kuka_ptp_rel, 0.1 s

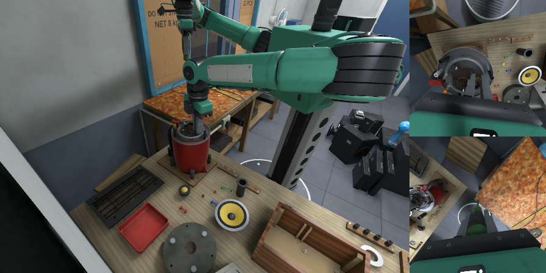R joints 115 57 -88 110 111 -106 -109, 499 -296 402, 0 0 -100, -26 -97 0, 29. L joints 106 18 -108 92 -75 77 75, 592 22 215, 0 0 -100, -9 100 0, 12. Torso joints 605. Base. Camera 837 516 602, -39 -69 -61, -88 46 4

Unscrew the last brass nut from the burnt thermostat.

R: GRIP(0.0)
L: PTP_REL {A1 0.13, A2 0.11, A3 0.49, A4 -0.09, A5 0.13, A6 0.59, A7 -2.82}
L: GRIP(24.3)
